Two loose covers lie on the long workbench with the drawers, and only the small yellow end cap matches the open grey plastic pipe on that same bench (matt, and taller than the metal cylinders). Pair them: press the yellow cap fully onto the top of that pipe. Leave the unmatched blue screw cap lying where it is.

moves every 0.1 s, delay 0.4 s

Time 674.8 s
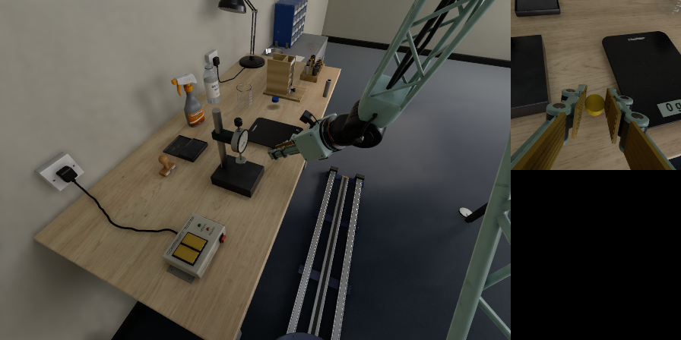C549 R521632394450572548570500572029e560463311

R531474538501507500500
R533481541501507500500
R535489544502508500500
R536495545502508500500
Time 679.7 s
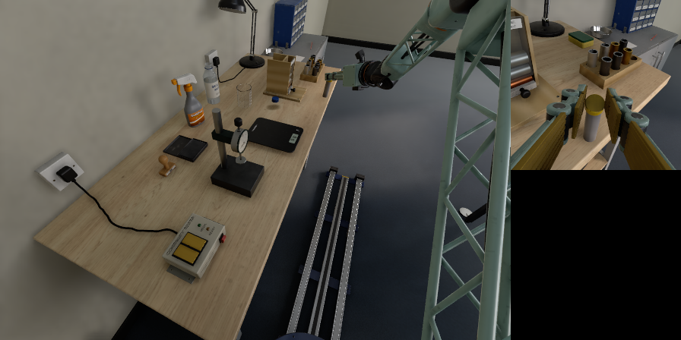C549 R594621510474544586596500529029e590507351

R499500503490500497500
R499501502491500497500
R499502502491500497500
R499501502491501497500
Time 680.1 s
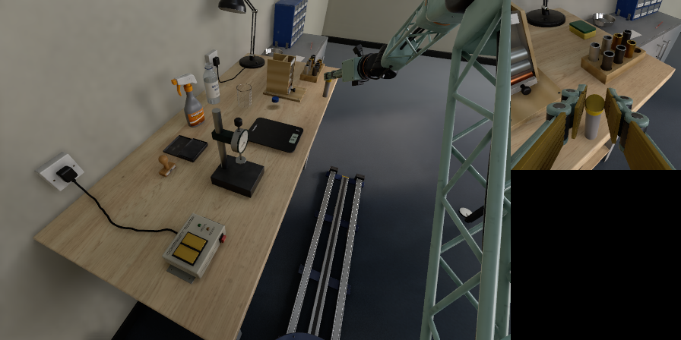C549 R593621512476554581596500529029e588507351

R500502502492501497500
R501503501495501498500
R501504500
R500505500
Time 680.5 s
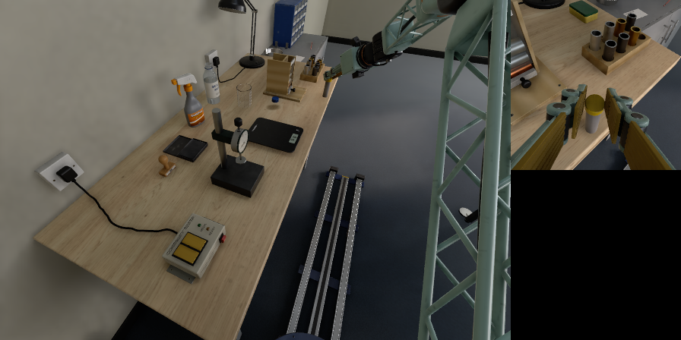C549 R593622513478566572596500529029e586508353

R500505500
R500504500
R500504499
R500505500
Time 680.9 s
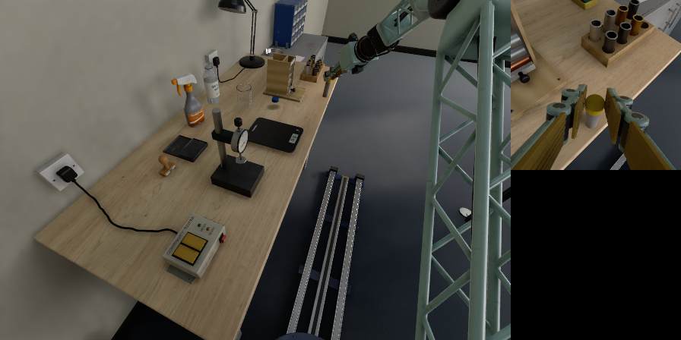C549 R593622514480572567596500528029e585510354

R500506500
R500508500
R500501501500500500500
hold
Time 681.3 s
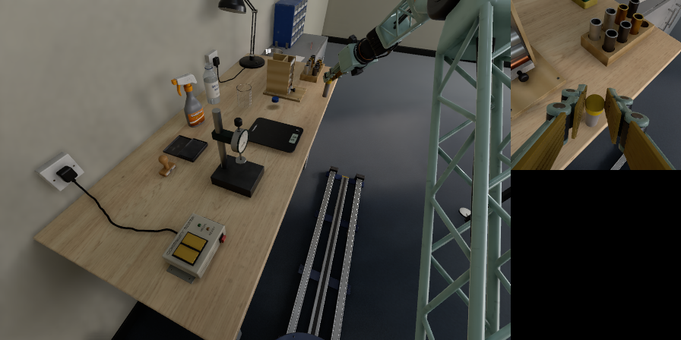C549 R593624514480572567596500528029e585510355

hold
hold
hold
hold
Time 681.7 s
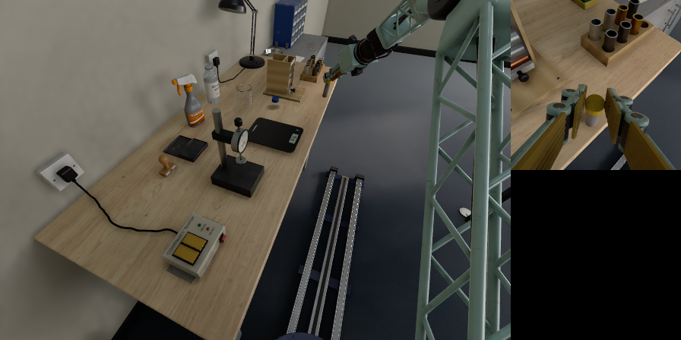C549 R593624514480571567596500528029e585510354

R500501500499500500516
hold
hold
hold
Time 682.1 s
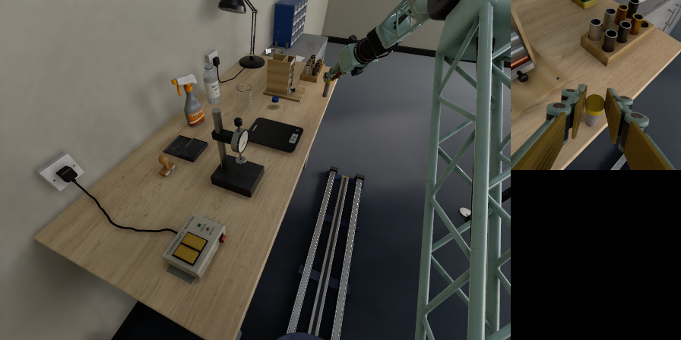C549 R593624514480571567596500528029e585510355

hold
hold
R500498500
R500491498
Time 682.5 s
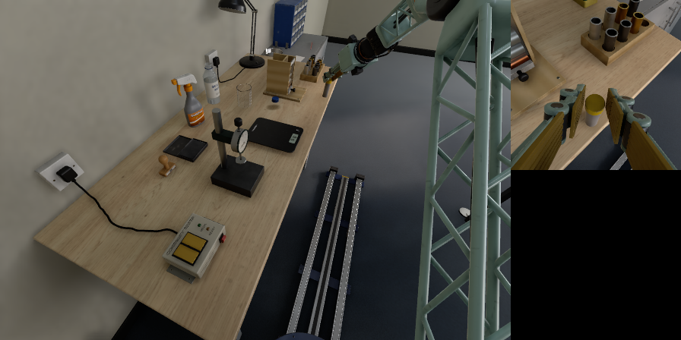C549 R593624514480572566596500528040e585511355

R501482494
R504471488
R506462483
R507457478
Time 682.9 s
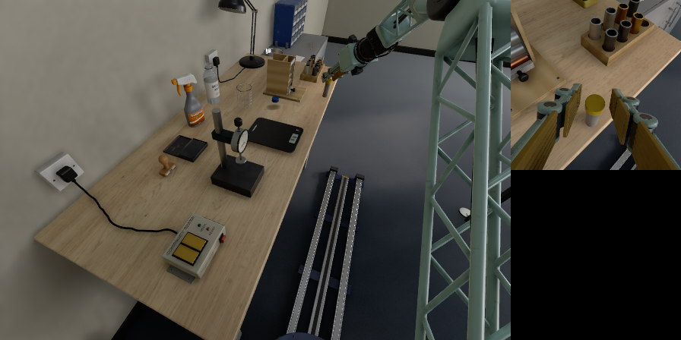C549 R593623514480572567596500528045e585510355

R507458475
R507463475499499500500
R506469478
R505477483
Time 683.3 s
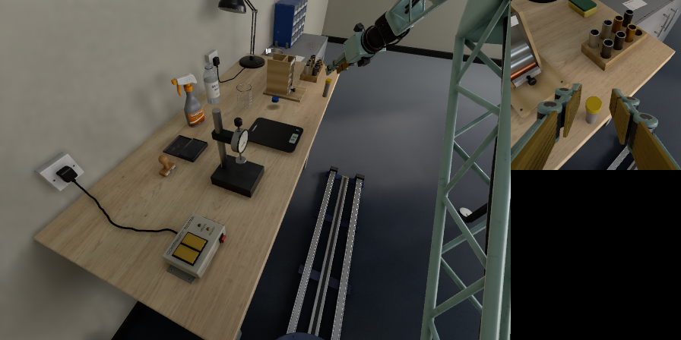C549 R595610508481571567596500528045e585502349

R504483488
R502491494
R500497498
hold
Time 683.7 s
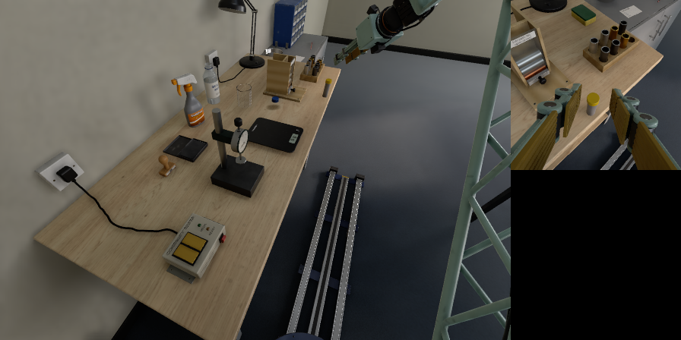C549 R598595498481571568596500528046e585489338

R500500500
hold
hold
hold
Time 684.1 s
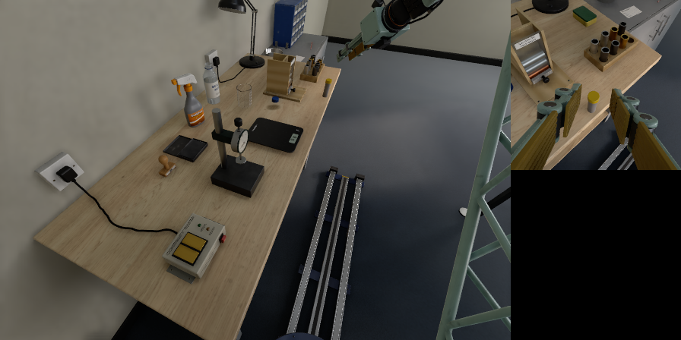C549 R598592495480572567596500528046e585486334

hold
hold
hold
hold
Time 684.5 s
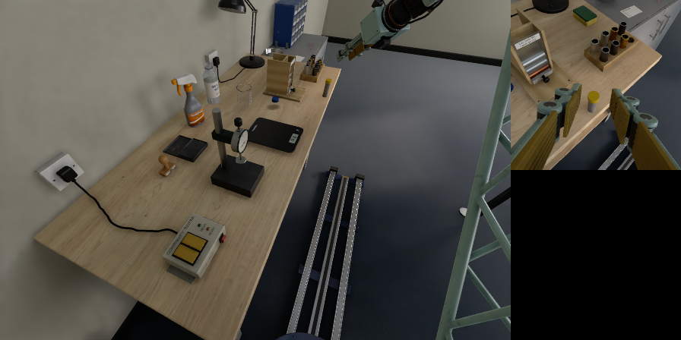C549 R598591495480572567596500528046e585486334

hold
hold
hold
hold
